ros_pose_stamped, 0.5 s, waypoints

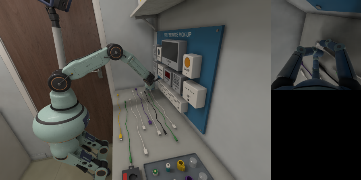R 613 308 31, 22 71 -67, -20 -64 -75, 21, tips 0 14 124, 18 10 146, -18 10 146. Base. Camera 319 -789 539, 12 90 -42, 98 -17 -9
pose: {position: {x: 0.6133, y: 0.3076, z: 0.0305}, orientation: {x: -0.903, y: 0.135, z: -0.061, w: 0.404}}
gripper: {position: 0.0209}
thumb: {thumb_x: 0.0000, thumb_y: 0.0142, thumb_z: 0.1240}
index: {index_x: 0.0180, index_y: 0.0101, index_z: 0.1462}
middle: {middle_x: -0.0179, middle_y: 0.0102, middle_z: 0.1461}
base: {forward: 0.0000, left: 0.0000, turn_left: 0.000}

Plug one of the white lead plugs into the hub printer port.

pose: {position: {x: 0.6129, y: 0.3089, z: 0.0217}, orientation: {x: -0.902, y: 0.136, z: -0.062, w: 0.404}}
gripper: {position: 0.0212}
thumb: {thumb_x: 0.0000, thumb_y: 0.0140, thumb_z: 0.1237}
index: {index_x: 0.0178, index_y: 0.0099, index_z: 0.1461}
middle: {middle_x: -0.0177, middle_y: 0.0099, middle_z: 0.1460}
base: {forward: -0.0001, left: -0.0001, turn_left: 0.000}
